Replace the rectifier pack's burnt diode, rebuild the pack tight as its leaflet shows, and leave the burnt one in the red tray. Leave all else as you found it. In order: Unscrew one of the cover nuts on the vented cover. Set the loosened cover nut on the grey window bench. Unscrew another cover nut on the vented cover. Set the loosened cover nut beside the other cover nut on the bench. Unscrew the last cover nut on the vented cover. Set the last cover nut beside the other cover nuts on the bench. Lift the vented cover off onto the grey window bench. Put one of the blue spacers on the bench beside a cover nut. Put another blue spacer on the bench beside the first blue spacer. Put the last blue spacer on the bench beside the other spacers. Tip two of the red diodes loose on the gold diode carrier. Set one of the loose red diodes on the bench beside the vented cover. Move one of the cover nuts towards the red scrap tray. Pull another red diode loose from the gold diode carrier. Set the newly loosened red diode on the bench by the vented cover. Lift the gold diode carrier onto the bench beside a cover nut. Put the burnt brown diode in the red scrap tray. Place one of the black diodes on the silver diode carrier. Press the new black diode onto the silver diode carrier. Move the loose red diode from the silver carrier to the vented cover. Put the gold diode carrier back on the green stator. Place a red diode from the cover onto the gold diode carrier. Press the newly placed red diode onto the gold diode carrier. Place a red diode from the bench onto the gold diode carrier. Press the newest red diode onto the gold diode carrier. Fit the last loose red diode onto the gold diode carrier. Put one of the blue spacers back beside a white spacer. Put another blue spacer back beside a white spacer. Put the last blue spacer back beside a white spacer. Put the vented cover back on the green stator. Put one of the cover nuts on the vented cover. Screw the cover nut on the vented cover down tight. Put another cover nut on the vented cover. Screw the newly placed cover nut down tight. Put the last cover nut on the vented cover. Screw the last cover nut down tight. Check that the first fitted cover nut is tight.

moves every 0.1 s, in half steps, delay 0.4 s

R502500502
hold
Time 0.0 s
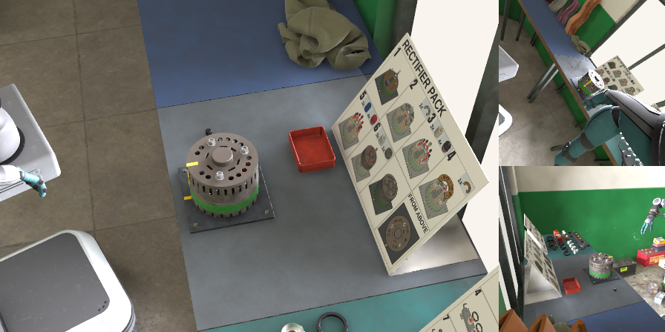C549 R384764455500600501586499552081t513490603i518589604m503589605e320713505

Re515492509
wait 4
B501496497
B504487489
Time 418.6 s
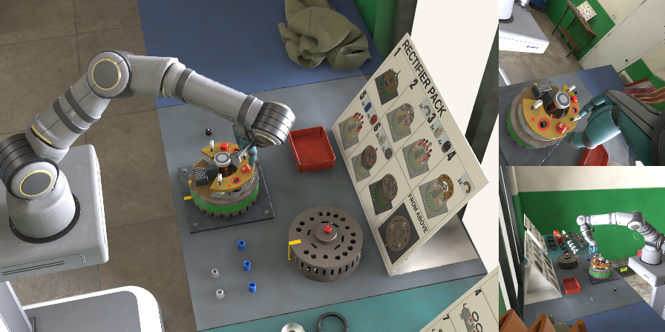C549 R489783498502600502456499590019t513519605i513564606m505537563e430731502

R500510500t500504499i500495499m500500498
R500518500502500498500t500499500i500501500m500501501
R500522498t500502500i500498500m500501500
R500522498t500498501i500502501m500500502
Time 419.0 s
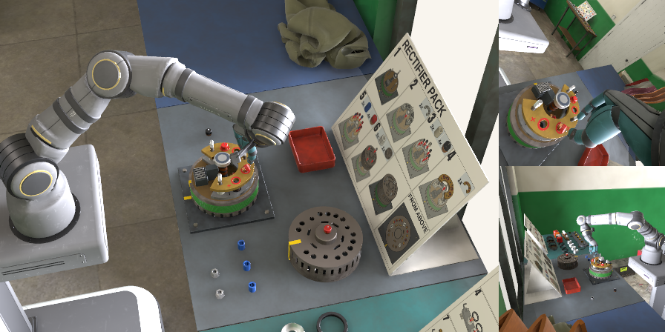C549 R489783498502600502456499590009t513524604i513555604m505537561e430731502

R500520500t500501500i500499500
Rt500499500i500501500
R500506500
hold
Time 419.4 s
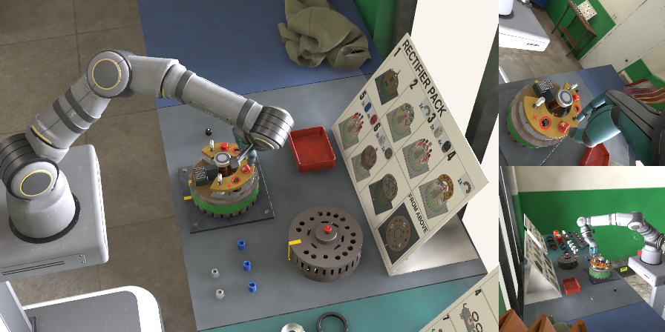C549 R489785498503600503456499590008t513525604i513554605m505537561e430731502

hold
hold
R502506500
R502512500
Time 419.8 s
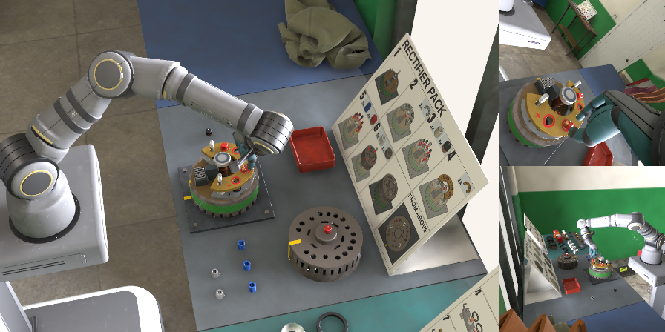C549 R489788498503600503456499590008t513525604i513554605m506536562e430732503

R502516500
R500516498
R500514498
R500510498
hold
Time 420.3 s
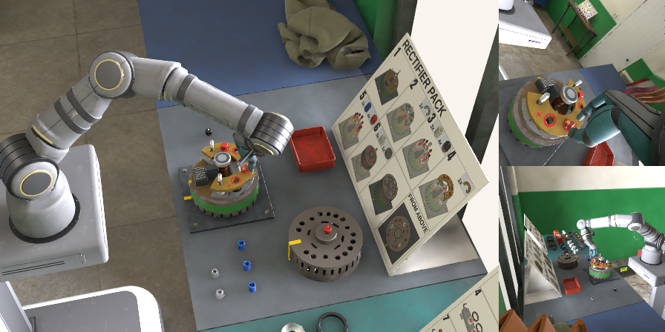C549 R490789498503600503456499590009t513524604i513554605m506536562e430732503

hold
Rt500504500i500497500
R500504500
Ri500497500
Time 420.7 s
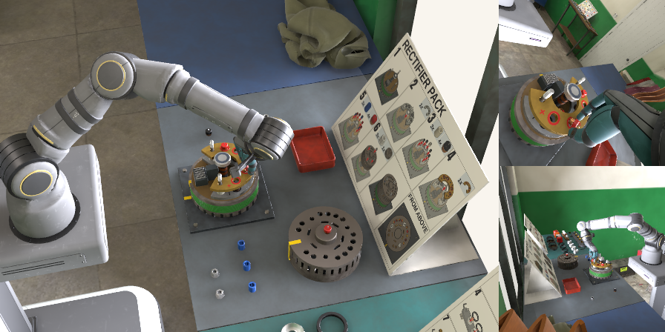C549 R490792498503600503456499590009t513524604i513554605m506536562e431733503

Rt500499500i500499500
Rt500503499i500497499m500500499
Rt501507498i501494498m500500497
hold
R502504498i501494498m500500497
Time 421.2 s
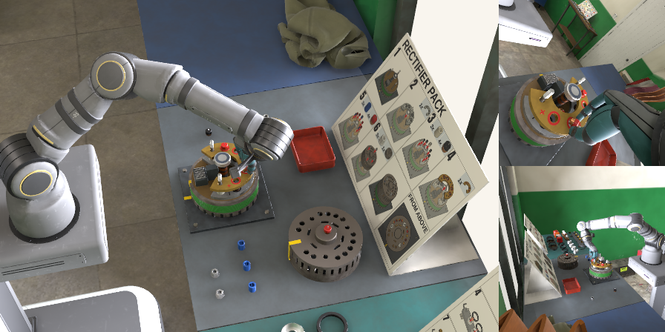C549 R489792498503600503456499590005t513527604i513552605m506536562e431733503

Rm500500497
hold
Rm500500497
hold
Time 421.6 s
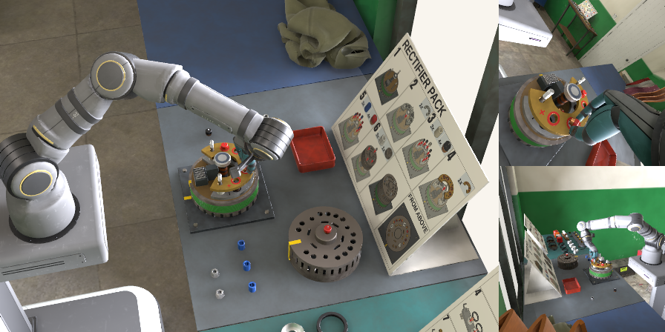C549 R489792498503600503456498590004t513528604i513551605m506537560e431733503

hold
Rm500500498
R500500500
R500496498
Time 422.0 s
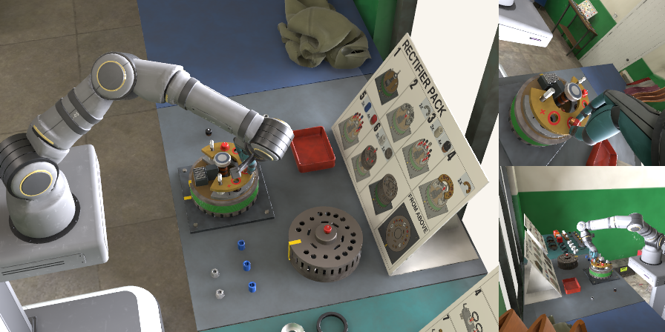C549 R490792498503600503456499590004t513527604i513551604m506537556e431733503

R500492498m500501498
R500488498t500504499i500497500m500501499
R500484498t500502499i500499500m500501501
R500484498m500500502
R500486498m499500503
Rt500503500i500497499
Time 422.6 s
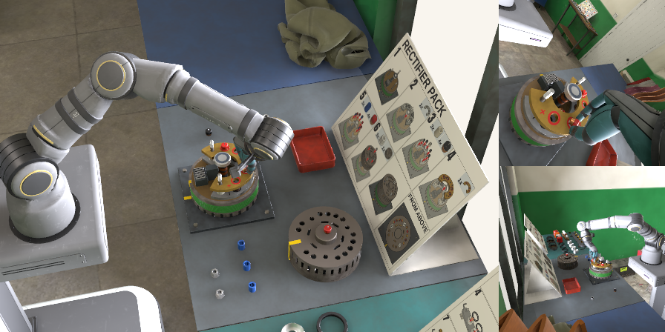C549 R489792498503600503456499590004t513527604i513551604m506537554e431733503

hold
hold
hold
hold
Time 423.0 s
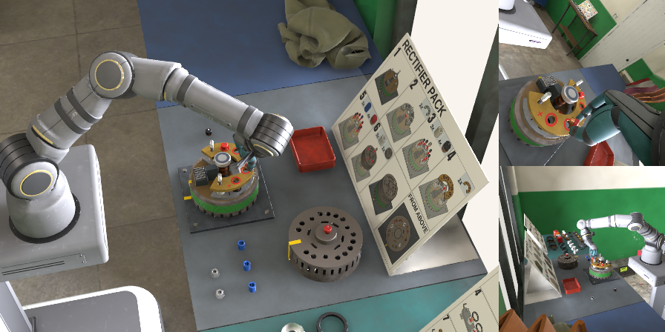C549 R489789498503600503456499590005t513527604i513552605m505537555e430732503

R502480496500504498500
R503464492501508494500
R508462481505518487500
R515474470508526481500
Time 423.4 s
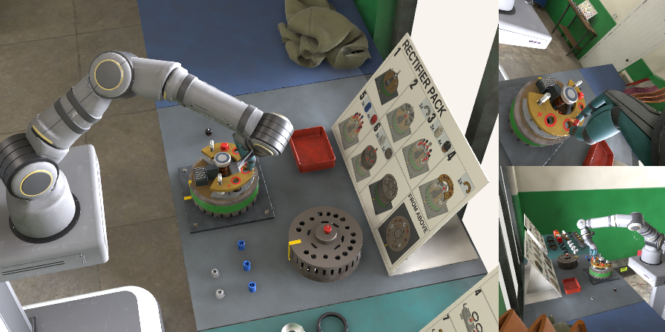C549 R489789498503600503456499590005t513527604i513552605m505537556e430732503

R522488460510530475500
R526496455509532471500
R528502455507530469500
R530504455505530469500
